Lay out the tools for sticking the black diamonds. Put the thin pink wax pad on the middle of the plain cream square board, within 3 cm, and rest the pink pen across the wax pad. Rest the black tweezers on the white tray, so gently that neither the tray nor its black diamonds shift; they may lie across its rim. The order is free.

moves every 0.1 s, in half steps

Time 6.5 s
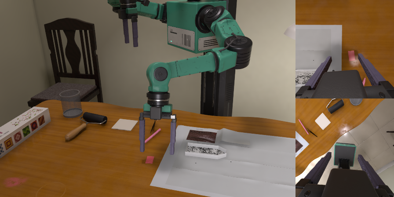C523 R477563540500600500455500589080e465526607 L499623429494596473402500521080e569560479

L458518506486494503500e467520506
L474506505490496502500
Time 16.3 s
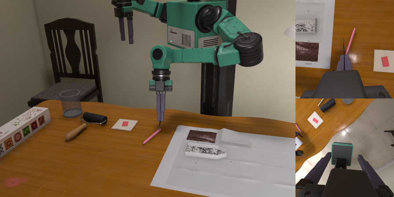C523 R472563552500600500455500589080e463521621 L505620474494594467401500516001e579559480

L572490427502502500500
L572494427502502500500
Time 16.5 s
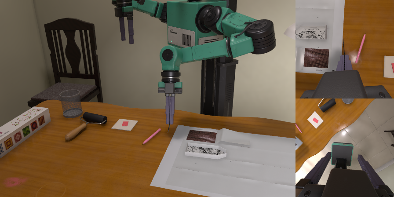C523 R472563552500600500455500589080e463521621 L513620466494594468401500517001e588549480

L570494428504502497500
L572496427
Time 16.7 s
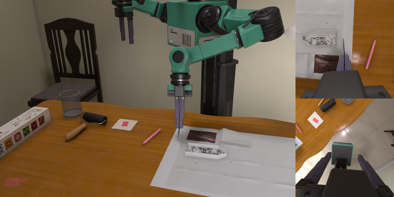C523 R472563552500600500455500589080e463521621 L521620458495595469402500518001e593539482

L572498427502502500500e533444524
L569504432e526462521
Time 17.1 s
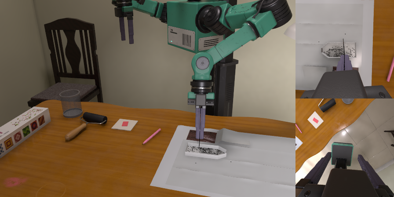C523 R472563552500600500455500589080e463521621 L535622443494595470402500519001e599530487

L523522479500500500500
L509514494
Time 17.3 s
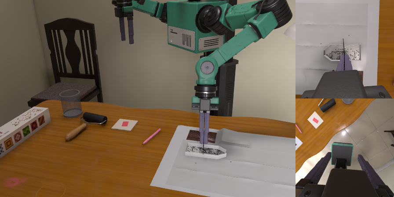C523 R472563552500600500455500589080e463521621 L537624441494595471402500519001e599530487

hold
hold
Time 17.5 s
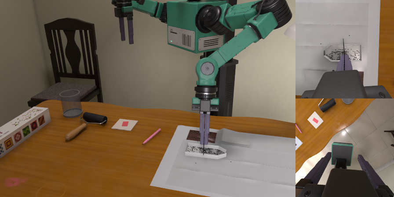C523 R472563552500600500455500589080e463521622 L537625441494595471402500519001e599530487

hold
hold
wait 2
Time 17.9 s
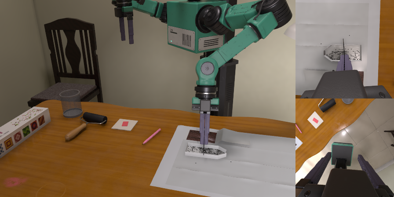C523 R472563552500600500455500589080e463521621 L537624441494595470402500519001e599530487

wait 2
L498500500
L498504498500500500521
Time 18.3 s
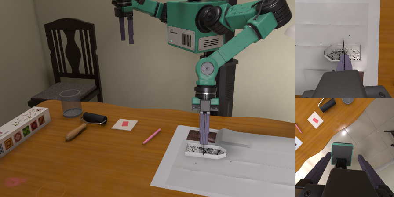C523 R472563552500600500455500589080e463521621 L537625441494595470402500519001e599531487

hold
L502500500
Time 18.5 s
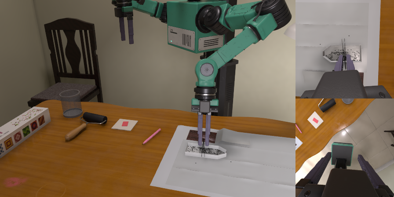C523 R472563552500600500455500589080e463521621 L536625440494595471402500519022e598531486

L502498502
hold
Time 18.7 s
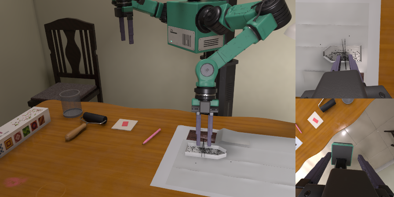C523 R472563552500600500455500589080e463521621 L537625440494595471402500519022e598531486

hold
hold
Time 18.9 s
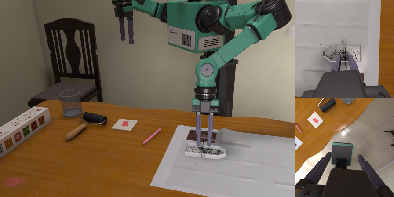C523 R472563552500600500455500589080e463521621 L537625440494595471402500519022e598531486

hold
L497478505500500500504
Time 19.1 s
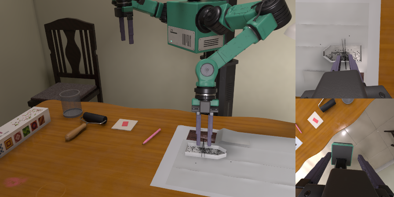C523 R472563552500600500455500589080e463521621 L537625440494595471402500519022e598531486

L488460510500502500500
L462460525498508500500
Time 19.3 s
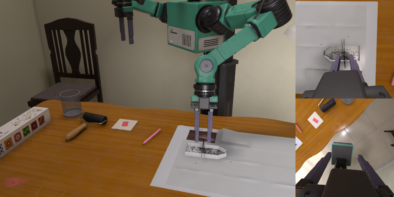C523 R472563552500600500455500589080e463521621 L535621441494595470402500520026e599530487

L435470543498516500500
L418484550498522500500
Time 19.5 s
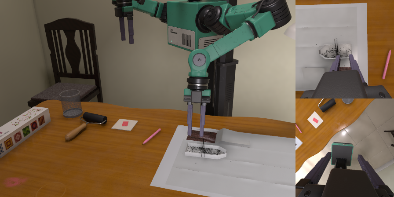C523 R472563552500600500455500589080e463521621 L528618445492595470403500525026e598532486

L410496552498526500500
L410502553498528500500
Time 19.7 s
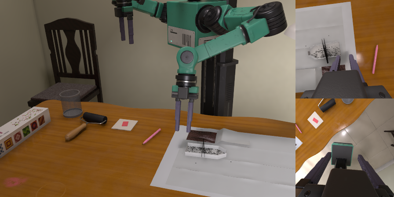C523 R472563552500600500455500589080e463521621 L518617451489595470406500535026e594538483

L413504555496526503500
L417506554496524503500
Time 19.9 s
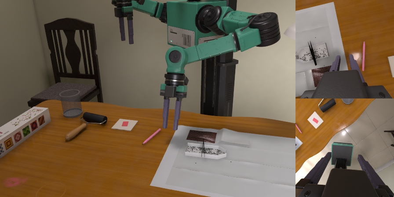C523 R472563552500600500455500589080e463521621 L508618457486595471410500544026e590545481

L422508549496522503500
L442516537498516502500
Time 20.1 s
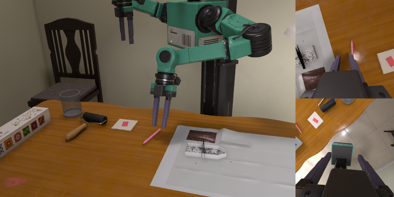C523 R472563552500600500455500589080e463521621 L499619462483594471415500552026e584553480

L466522523
L486514511
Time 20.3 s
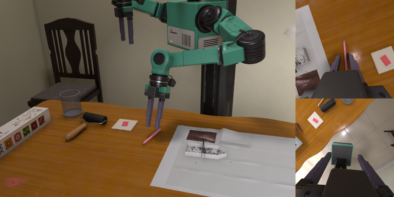C523 R472563552500600500455500589080e463521621 L495622465482594472416500554026e580558480

R502498502 L499502504
hold
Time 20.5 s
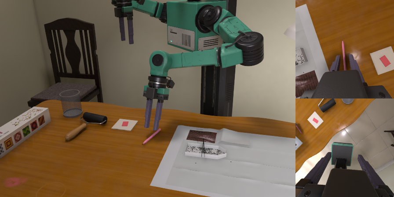C523 R472563552500600500455500589080e463521621 L495622465482594472416500554026e580558480

hold
L500514500
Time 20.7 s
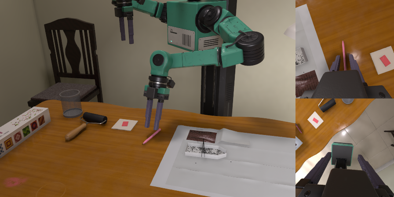C523 R472563552500600500455500589080e463521621 L495622465481594471416500554026e580558480

L501530496
L501532496
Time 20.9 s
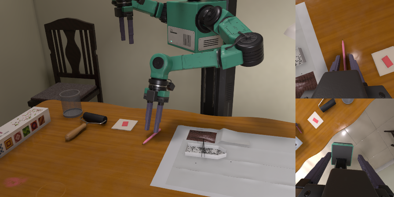C523 R472563552500600500455500589080e463521621 L495626465481594472416500554026e580559480

L502524498
L502512502
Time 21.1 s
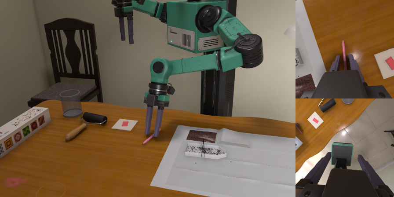C523 R472563552500600500455500589080e463521621 L495629464481594472416500554026e579560480

hold
hold
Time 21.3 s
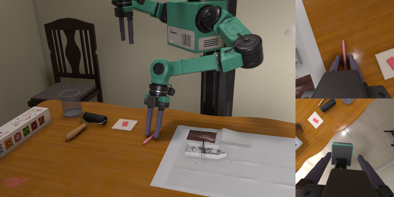C523 R472563552500600500455500589080e463521621 L495630464481594472416500554026e580560480

L500498502500500500481
hold
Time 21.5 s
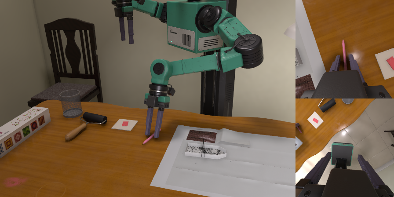C523 R472563552500600500455500589080e463521621 L495630464481594472416500554017e580561480

hold
hold
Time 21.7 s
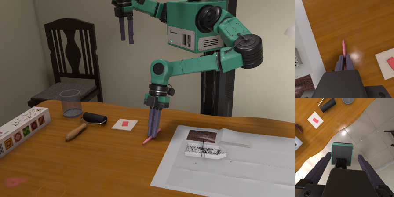C523 R472563552500600500455500589080e463521621 L495630464481594472416500554007e579561480

hold
L500496502498500500497
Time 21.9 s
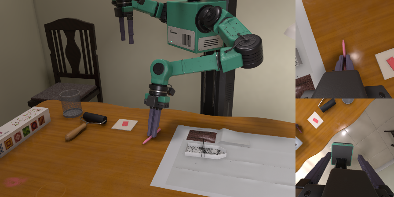C523 R472563552500600500455500589080e463521621 L495630464481594472416500554007e579561480

hold
L500498502500500500500
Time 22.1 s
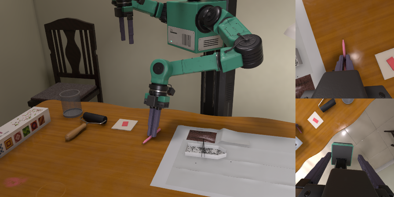C523 R472563552500600500455500589080e463521621 L495629464481594471416500554007e579561481

hold
L500494502
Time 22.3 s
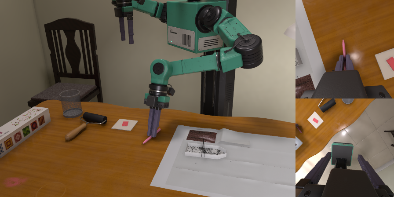C523 R472563552500600500455500589080e463521621 L495629464481594471416500554007e579561481

L499478504
L492462510500504500500
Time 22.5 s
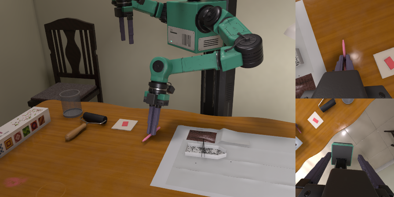C523 R472563552500600500455500589080e463521621 L494626465481594471416500555007e579560480

L480462522500516500500
L466470535500528500500
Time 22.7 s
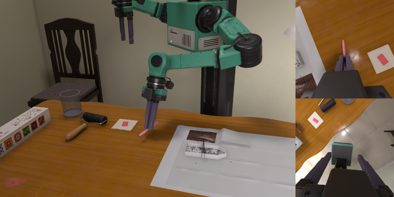C523 R472563552500600500455500589080e463521621 L492623466480594472419500559007e579560480

L462480536500532500500
L462488536500534500500
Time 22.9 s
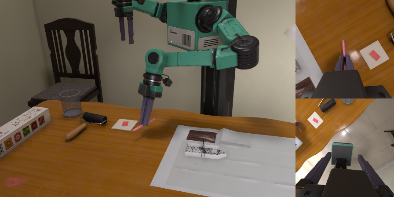C523 R472563552500600500455500589080e463521621 L487621471476594476429500571007e576561480

L466494535500536500500
L466496535500536500500
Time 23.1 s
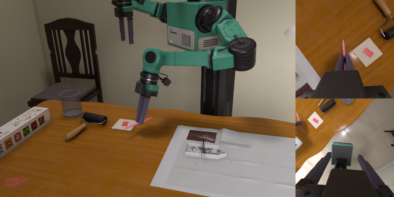C523 R472563552500600500455500589080e463521621 L483621475473594480440500580007e574563480

L464496537500536500500
L466498537500536500500
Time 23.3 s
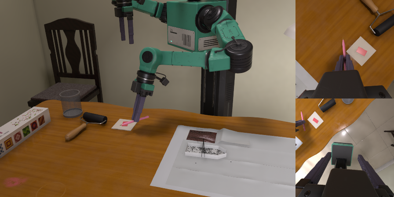C523 R472563552500600500455500589080e463521621 L479621479471594484452500588007e571564481

L466500535500536502500e476506501
L464504535500534502500
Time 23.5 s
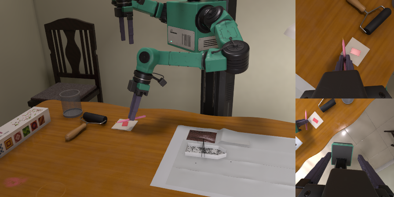C523 R472563552500600500455500589080e463521621 L475621483468594488465500594007e569565481

L464510537500532500500
L468516535500530500500
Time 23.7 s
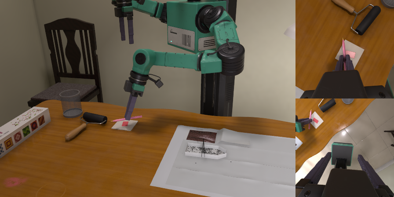C523 R472563552500600500455500589080e463521621 L471623487467594492476500597007e565567481

L477520527500518502500
L485522517500506502500
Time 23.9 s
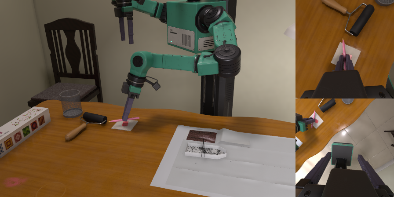C523 R472563552500600500455500589080e463521621 L469624489467594494481500598007e563568482

L494514509
hold
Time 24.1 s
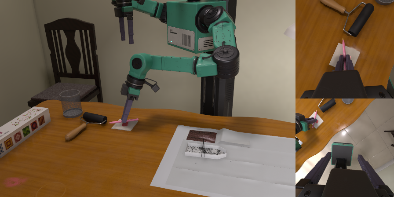C523 R472563552500600500455500589080e463521621 L468627490466594494482499598007e562570483

L502498502
hold
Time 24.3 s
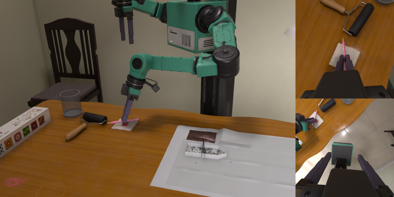C523 R472563552500600500455500589080e463521621 L468627490466594494482499598007e562570483

hold
hold
L500504502
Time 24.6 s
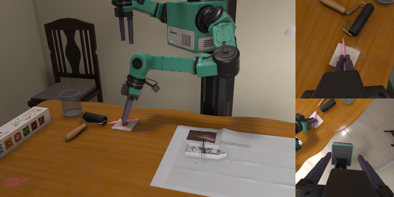C523 R472563552500600500455500589080e463521621 L468627490466594494482499598007e562570483

L500510502498500500515
L502508502
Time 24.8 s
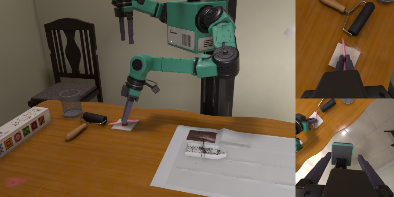C523 R472563552500600500455500589080e463521621 L468628490466594494482500598009e562570483

hold
hold
hold
